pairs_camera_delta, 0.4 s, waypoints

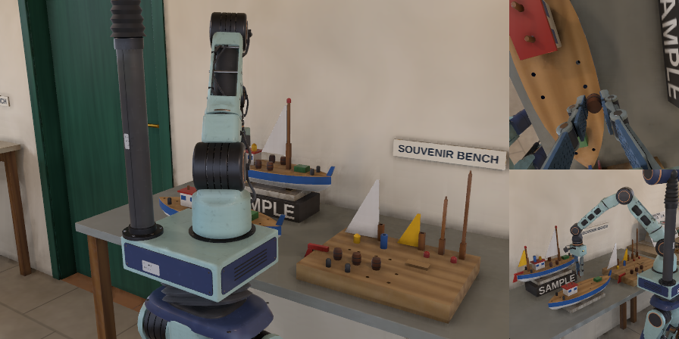R -60 48 1670, 2 97 26, 56 -23 79, 22. Base. Camera 609, -1 -96 -26

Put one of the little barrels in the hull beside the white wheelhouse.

position x=-57 y=+8 z=+24 rotation rx=+0.3 ry=+0.6 rz=+0.7 grip=-10 | base forward=+0 left=+0 turn_left=+0.0
